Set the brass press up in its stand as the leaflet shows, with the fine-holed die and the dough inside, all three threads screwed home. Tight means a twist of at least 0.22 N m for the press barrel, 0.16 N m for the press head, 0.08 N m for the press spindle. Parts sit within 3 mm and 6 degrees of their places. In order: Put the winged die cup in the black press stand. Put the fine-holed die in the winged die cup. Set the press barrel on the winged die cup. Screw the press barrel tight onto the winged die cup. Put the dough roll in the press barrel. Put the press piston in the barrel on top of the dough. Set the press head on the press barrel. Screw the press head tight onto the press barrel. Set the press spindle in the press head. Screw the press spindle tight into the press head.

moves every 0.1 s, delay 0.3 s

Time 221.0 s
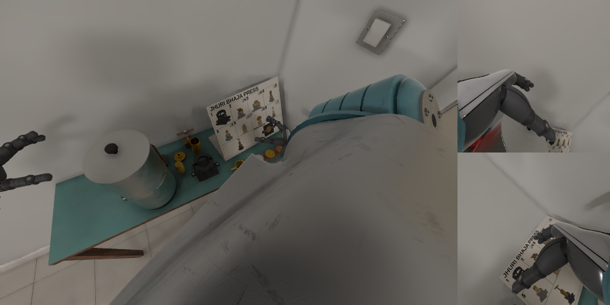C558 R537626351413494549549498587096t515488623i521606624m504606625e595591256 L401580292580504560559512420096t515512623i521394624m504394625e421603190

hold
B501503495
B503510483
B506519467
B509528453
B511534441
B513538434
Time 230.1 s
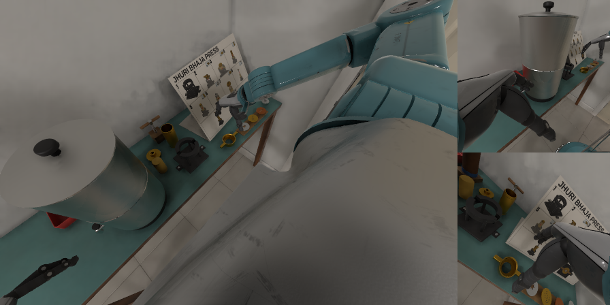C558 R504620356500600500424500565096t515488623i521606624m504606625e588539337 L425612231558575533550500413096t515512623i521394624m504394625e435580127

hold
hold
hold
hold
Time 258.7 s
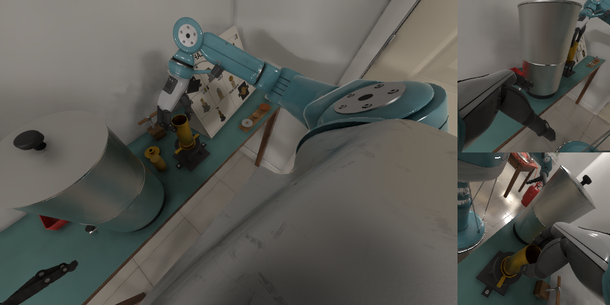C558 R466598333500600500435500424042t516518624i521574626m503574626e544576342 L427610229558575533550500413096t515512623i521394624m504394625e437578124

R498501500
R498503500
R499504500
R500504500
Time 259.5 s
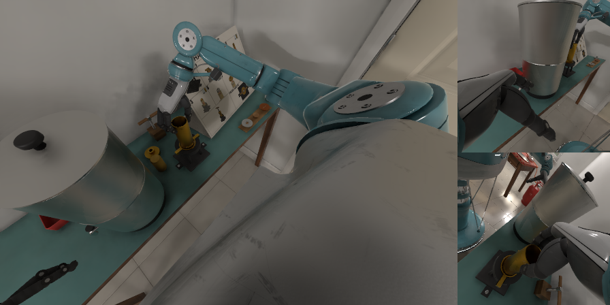C558 R466600333500600500435500424042t516518624i521574626m503574626e544576342 L427610229558575533550500413096t515512623i521394624m504394625e437578124

R500504500
R500504500
R500504500
Rt501530492i499479495m502488496
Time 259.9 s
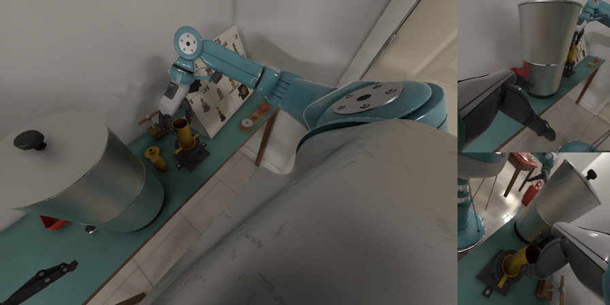C558 R466603333500600500435500424042t516518624i521574626m503574626e544577341 L427610229558575533550500413096t515512623i521394624m504394625e437578124

R500499500
hold
hold
hold
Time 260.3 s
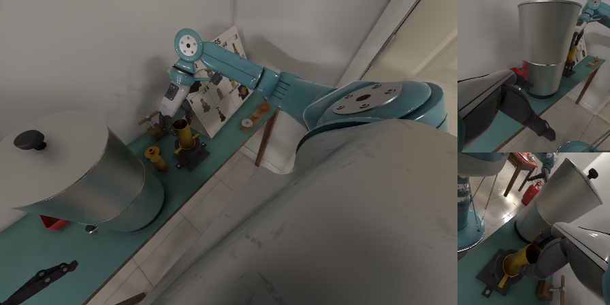C558 R465603333500600500435500424042t516518624i521574626m504574625e544578341 L427610229558575533550500413096t515512623i521394624m504394625e437578125

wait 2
R500500501500521500500
R500500501500543500500
R501500501500553501500
R501500501499554501500
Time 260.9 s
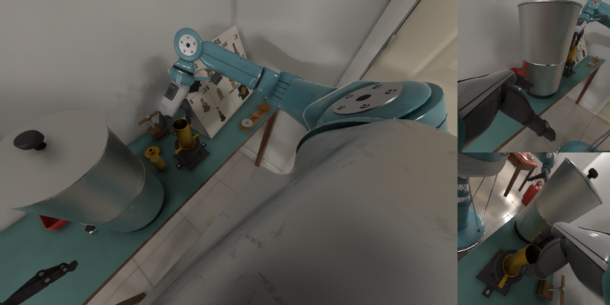C558 R465603333500600500433500426042t515517624i521574626m504574625e544577341 L427610229558575533550500413096t515512623i521394624m504394625e437578124

R501500501499555500500
R501500502500555500500e499514491
R501500501500555500500t503531491m500487496
R501501501500555500500
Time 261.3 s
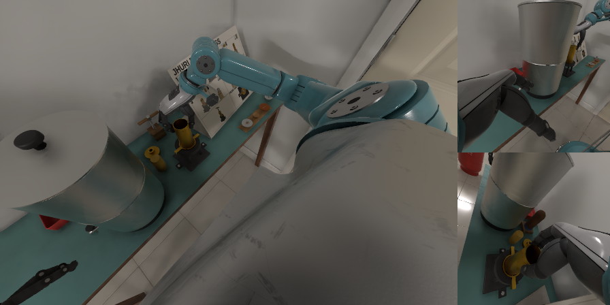C558 R466603334500600499400500491042t515518624i521574626m505575625e556578340 L427610229558574533550500413096t515512623i521394624m504394625e437578125

R501501501500554500500
R501501501500551500500t502524494i499484496m501490497
R501501501500533499500t500508499i500494499m500497499
Rt499500500i500501500m500501500
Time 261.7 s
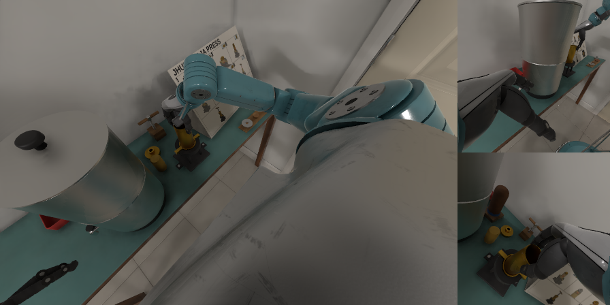C558 R466603334500600499424500565042t515518624i521574626m504574625e551586336 L427610229558575533550500413096t515512623i521394624m504394625e437579125

Rt499500500i500502500m500502500
Rt499499500i500502500m500502500
Rt499499500i500502500m500503500
R500500500500500500500t499495500i499505500m500506500
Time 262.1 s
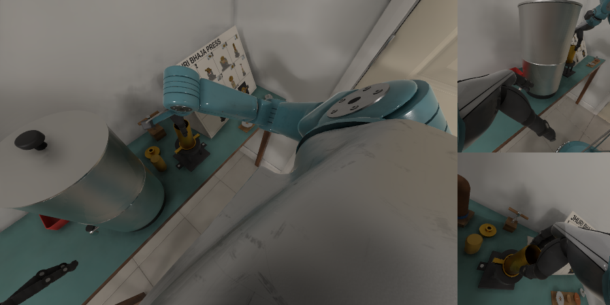C558 R466603334499600499454501589045t516515625i522575626m504575625e538591332 L427610229558575533550500413096t515512623i521394624m504394625e437579125

Rt500491499i499511499m500510500
Rt500493500i499509500m500507500
Rt500497500i500504500
R500500500500496500500
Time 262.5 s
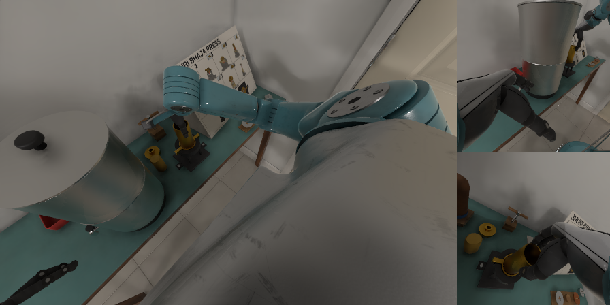C558 R466604334500600499454501589053t515512625i521580626m504580625e538590332 L427610229558575533550500413096t515512623i521394624m504394625e437579125

R500500500500477500500
R500501500500456500500
R501500499500444501500
R501499499500442501500
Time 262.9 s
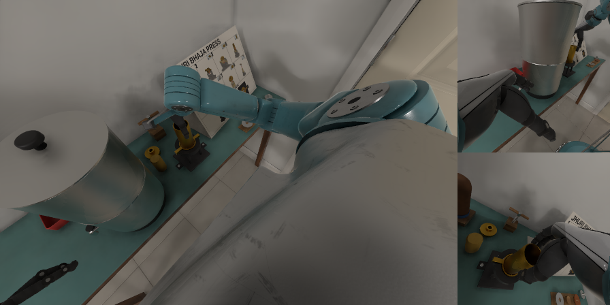C558 R466604334500600499449501586064t515507624i521586626m504586625e539590332 L427610229558574533550500413096t515512623i521394624m504394625e437579125

R500499499500442501500
R500499500500442501500
R500499501499443501500
R499500501499443501500
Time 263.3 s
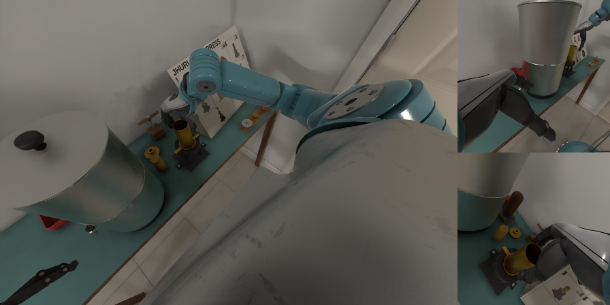C558 R466604334501600500403501526064t515507624i521586626m504586625e555583337 L427610229558574533550500413096t515512623i521394624m504394625e437579125

R499500500499442501500
R499499500499442501500
R500499500500442501500
R500500499501442500500
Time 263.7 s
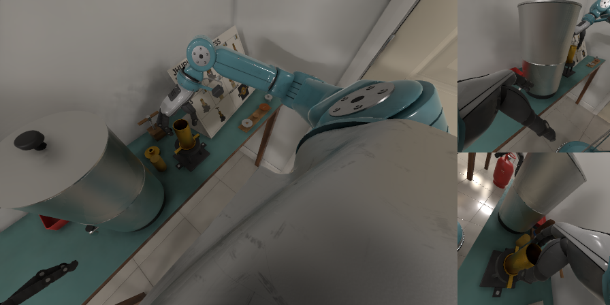C558 R466604334500600500416500446064t515507624i521586626m504586625e553577341 L427610229558575533550500413096t515512623i521394624m504394625e437579125

R499500499501442500500e454475505
R499500500501443500500e458462508
R500499501501443500500e462458505
R500499500501443500500e463460500
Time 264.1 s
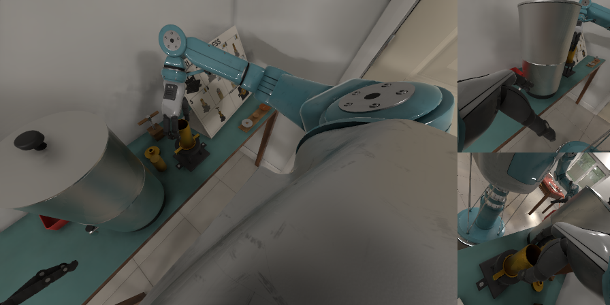C558 R466604333499600499484499401064t515507624i521586626m504586625e535574342 L427610229558575533550500413096t515512623i521394624m504394625e437579125

R500499500501443500500e467461497
R501500501501446500500t500503500i500498500m500497500e474464496
R501500501500464500500t500509500i500492500m500492500e484475497
R500501500500487499500t500512500i500489500m500488500e493485498
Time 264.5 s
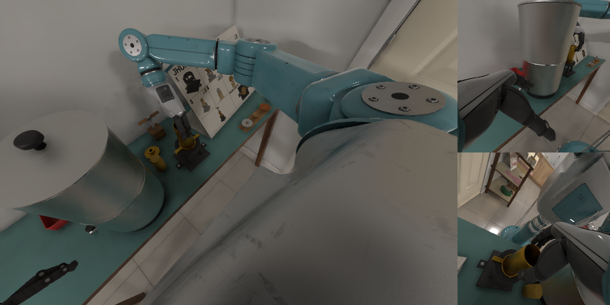C558 R466603333499600500562500421064t515507624i521586626m504586625e518558344 L427610229558575533550500413096t515512623i521394624m504394625e437578124

R500501500500518500500t500511500i500488500m500488500e505486503
R500501500500544500500t500498500i500495500m500495500e518491508
R501500500500556500500t501505499i500496499m500499499
R500500500500559500500t503523495i499488497m500495498
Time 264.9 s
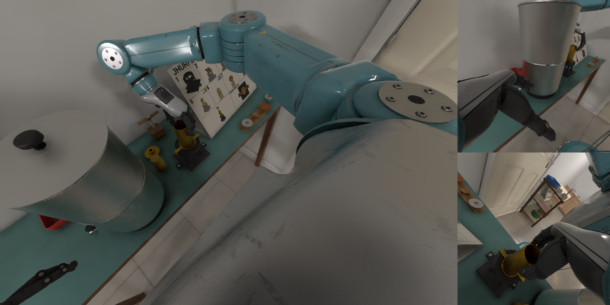C558 R466603333500600499587500451046t515516625i521577626m504576625e511547343 L427609229558575533550500413096t515512623i521394624m504394625e437578124

R500501501499559500500t504537490i499480495m500490497
R500500501499559500500t505539488i499477493m500488496
R501500500499559500500t505539488i499474493m501485496e555499508
R501500500499559500500
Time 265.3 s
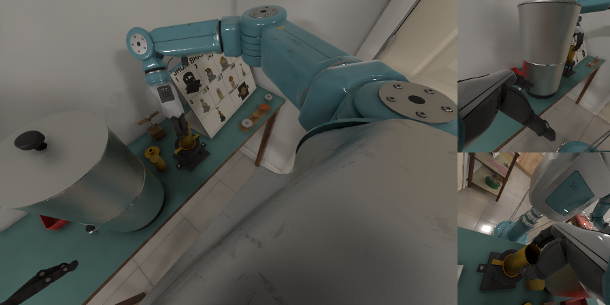C558 R466604334500600501527501404043t514517624i521575625m504575625e522546347 L427610229558575533550500413096t515512623i521394624m504394625e437579125

R501500501499558501500t505539487
R501500501500557501500e546492498
R501500501500551500500t505537488i498475493m501486496
R501500500499545500500t505536489i498475493
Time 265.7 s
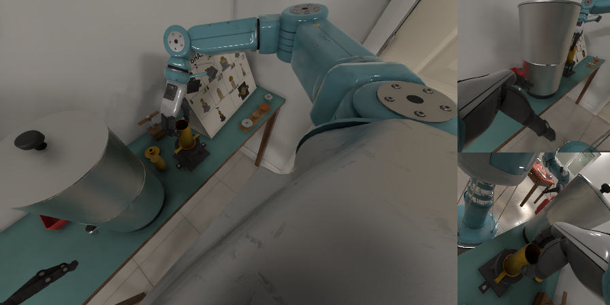C558 R466604334500600500447501415042t514518624i522575625m504574625e543546351 L427610229558574533550500413096t515512623i521394624m504394625e437579125

R501501500499541501500t505535489i498476493m500487496
R501501500499540501500t505534490i499477494
R501501499500540500500t505533490e506508499
R501501500500542499500
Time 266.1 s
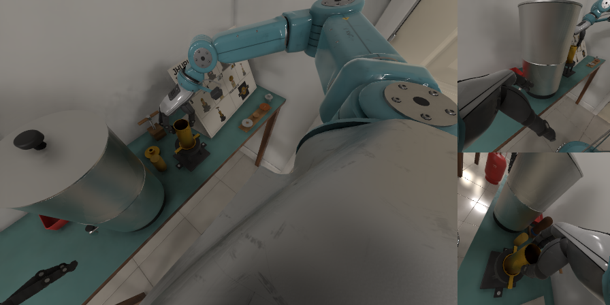C558 R466603334501600500405501469042t514518624i521575625m504574625e557543349 L427609229558574533550500413096t515512623i521394624m504394625e437578124

R500501500500547500500
R500501500500552500500t503532491i498478494m501489497
R500501500500555500500
R500500500500555500500t502526494i499482496m501491498
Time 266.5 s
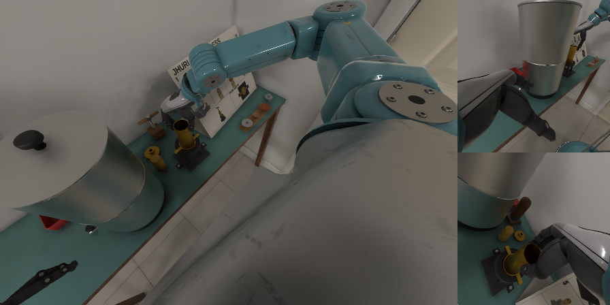C558 R466604334501600499404501527042t515518624i522575625m503574625e559545349 L427610229558575533550500413096t515512623i521394624m504394625e437578124

R500500499500538500500t501510498i500493499m500497499
Rt500499500i501500500m500501500
R500500499500504500500i500501500m500501500
R500500500t501499500i500502500m500501500
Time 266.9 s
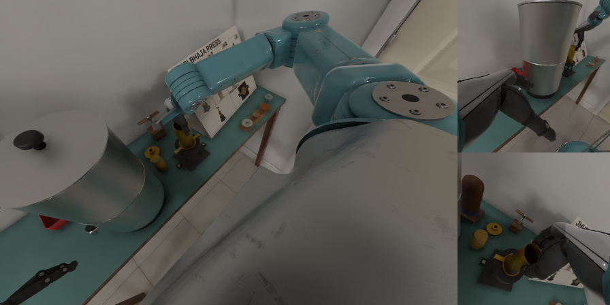C558 R466603334500600499448501585042t515517624i521575625m503574625e545549350 L427610229558575533550500413096t515512623i521394624m504394625e437578124

Rt501499500i500502500m500502500
R500500500t501495500i500505500m500505500
Rt500491500i500510500m501511500
Rm501509500
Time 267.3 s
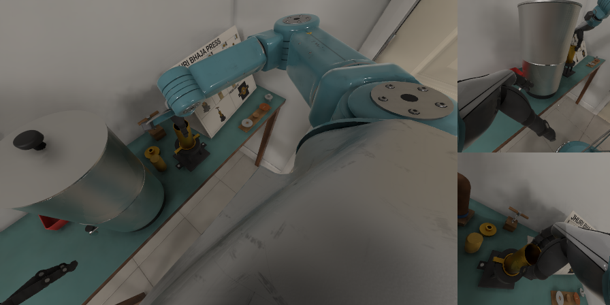C558 R466604334500600499454500589047t515515624i522578625m503576625e540550350 L427610229558575533550500413096t515512623i521394624m504394625e437578124

Rt500496500i500503500m501505500
hold
Rt500501500
Rt500501500
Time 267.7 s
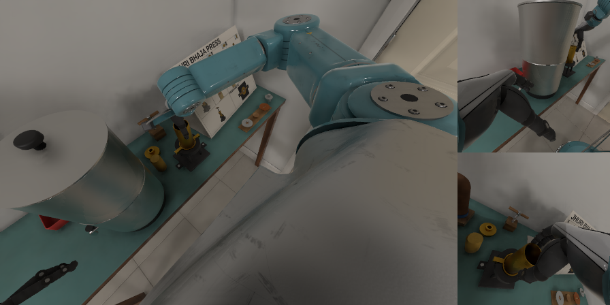C558 R466604334500600499454501589065t515507624i522587626m504586625e540550350 L427610229558575533550500413096t515512623i521394624m504394625e437578124

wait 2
R500500500500477500500
R500500500500454500500
R501500501500444501500
R501500500500444501500e539486496
R500500500500449501500
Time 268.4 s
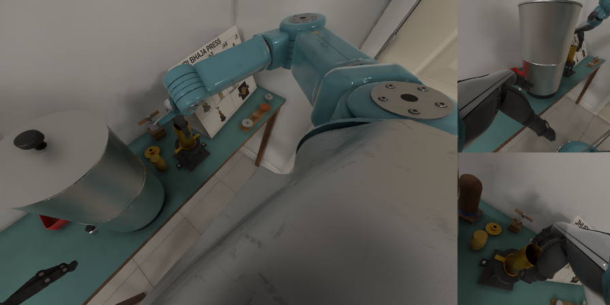C558 R466604333501600499436501577064t515507624i522586626m504586625e544550350 L427610229558574533550500413096t515512623i521394624m504394625e437578124

R500499501500455501500
R500499502500459501500
R499499501500460501500
R499500501500459501500
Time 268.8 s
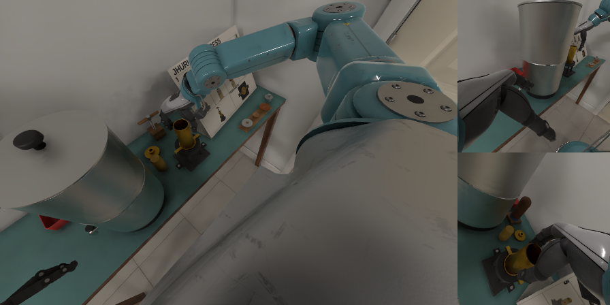C558 R466604333501600500401501512064t515507624i522586626m504586625e559545349 L427609229558574533550500413096t515512623i521394624m504394625e437578124

R500500500500456500500e480501503
R500500500500452500500
R499500499500447500500e460504503
R500501499499444500500
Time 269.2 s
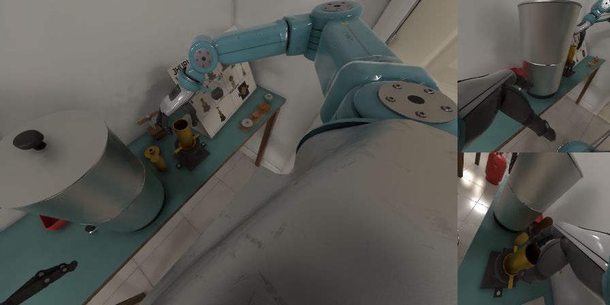C558 R466604334500600500411500455064t515507624i522586626m504586625e558545349 L427609229558575533550500413096t515512623i521394624m504394625e437578124

R499499500500442500500
R500500499501442500500e446501495
R500500499501442500500
R500500500501442500500
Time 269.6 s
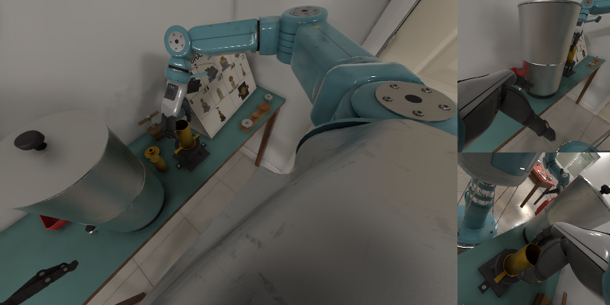C558 R466604334500600499467499406064t515507624i522586626m504586625e543547350 L427610229558575533550500413096t515512623i521394624m504394625e437578124

R500500500501442500500e457495486
R500500500502443500500e462485486
R500500501502449499500t500504500i499497500m500496500e471478488
R501500501502467499500t500510500i499491500m500491500
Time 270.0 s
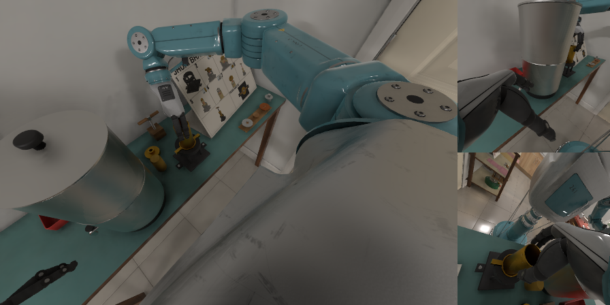C558 R466603333498600498548499412064t515507624i522586626m504586625e522547347 L427609229558575533550500413096t515512623i521394624m504394625e437578124

R501500501501493499500t500512500i500488500m500488500e496492498
R501500501501524500500t500511500i500488500m500488500
R500501501501547500500t500500499i500499500m500501500
R500501501500557500500t502515497i499491498m500499499e533503513
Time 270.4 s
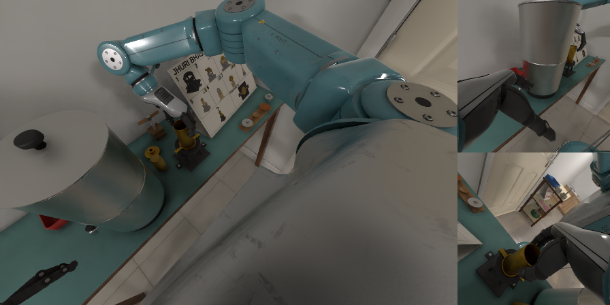C558 R466603333500600499588500453051t515514624i521580626m504580625e510541343 L427610229558574533550500413096t515512623i521394624m504394625e437578124

R500501501499559500500t504531492i499483495m500494497
R501500500499559500500t505537489i499477494m500489497
R501500500499558500500t505535489i499476493e553499511
R500500500499558500500t505537488i499473493m500486497
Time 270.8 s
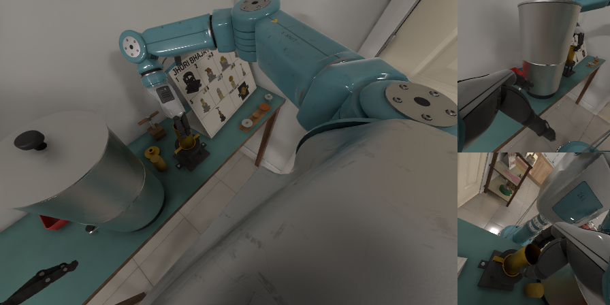C558 R466604334500600500542500409043t514518624i521576625m504576625e518542346 L427610229558574533550500413096t515512623i521394624m504394625e437579124

R500500500500559500500
R501500500500558500500i500473492e551492500
R501500500499555501500e540486498
R501500500499547501500
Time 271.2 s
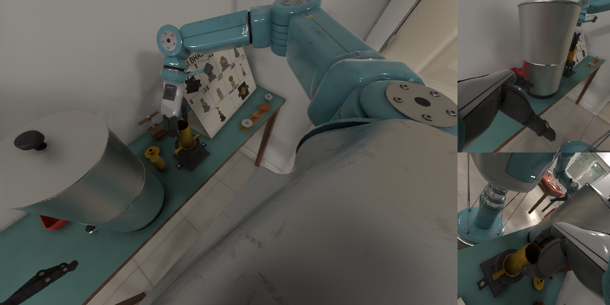C558 R466604334500600500462500408041t514519624i520576625m503574625e537542350 L427610229558574533550500413096t515512623i521394624m504394625e437579125

R501500500499540501500
R501500500500536500500t506536488i498475493m501488496
R501500499500535500500e510501498
R501501499499536500500e508512499
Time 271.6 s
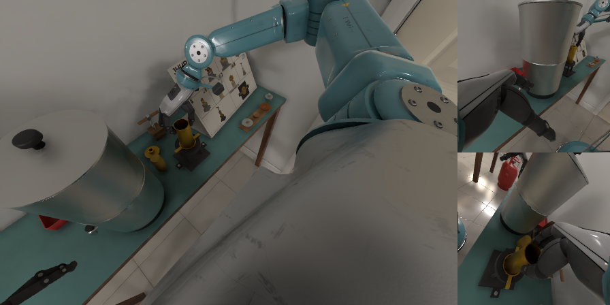C558 R466603334500600500410500457041t514518624i522575625m504574625e554536350 L427609229558574533550500413096t515512623i521394624m504394625e437578124

R501500499499537500500e503519500
R501501500500542500500e494523501
R500501500501551500500
R500500500500557500500m500490497
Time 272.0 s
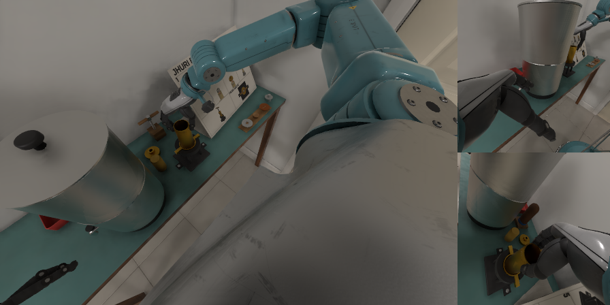C558 R466604334500600499400501506041t515518624i520575625m504574625e558537349 L427610229558575533550500413096t515512623i521394624m504394625e437578124

R500500500500559500500t503534490i500476494
R500500499500544500500t501517497i500488498m500495499
R500500499501522500500t500499500i499500500m501500500
Ri499501500m501501500
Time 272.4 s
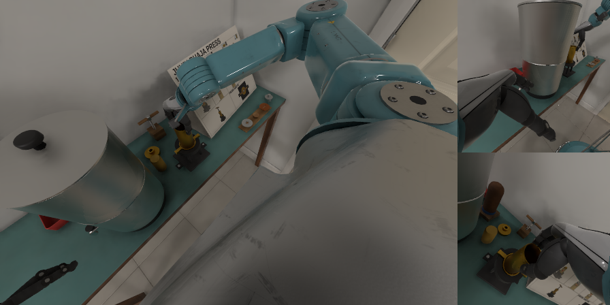C558 R466604334500600499430501571041t516518624i520576625m504574625e551545350 L427609229558575533550500413096t515512623i521394624m504394625e437578124

Rt501499500i500502500m500502500
Rt501499500i500502500m500502500
Rt501498500i500503500m500503500
Rt500492500i500509500m500509500
